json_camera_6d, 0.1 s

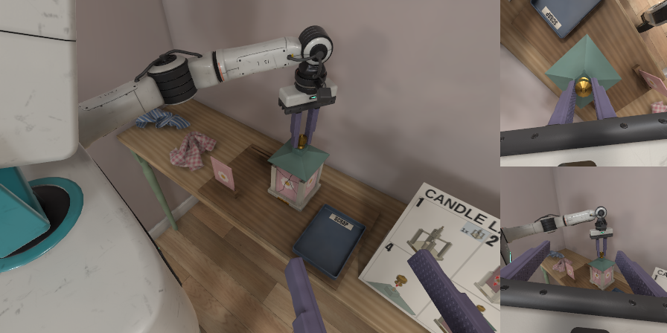R 109 99 248, -16 -67 72, 97 2 24, 128. L 141 -72 724, 4 68 74, -95 25 -19, 29. Base. Camera 1519, -4 -68 -74
{"right": {"position": [0.109, 0.099, 0.248], "rotation": [0.180, -0.739, -0.649, 0.970, 0.024, 0.242], "gripper": 0.128}, "left": {"position": [0.141, -0.072, 0.724], "rotation": [0.315, 0.692, -0.649, -0.948, 0.255, -0.188], "gripper": 0.029}, "base": [0.000, 0.000, 0.000]}

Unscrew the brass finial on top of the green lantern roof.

{"right": {"position": [0.109, 0.099, 0.248], "rotation": [0.181, -0.739, -0.649, 0.970, 0.025, 0.242], "gripper": 0.128}, "left": {"position": [0.143, -0.072, 0.724], "rotation": [0.711, 0.501, -0.493, -0.702, 0.541, -0.463], "gripper": 0.023}, "base": [0.000, 0.000, 0.000]}
